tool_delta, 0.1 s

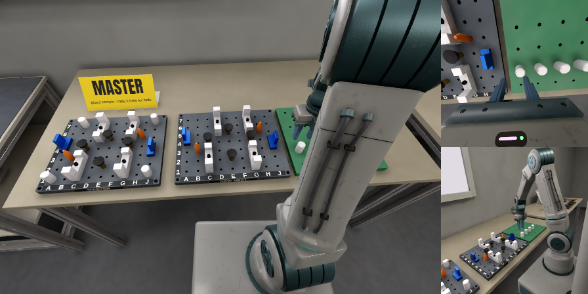R 274 534 430, -1 100 1, 100 1 6, 37. Base. Head -1 54. Camera 647, 0 81 58, 100 0 0

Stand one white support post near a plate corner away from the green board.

R500515506499500500500 B500500500 E499500
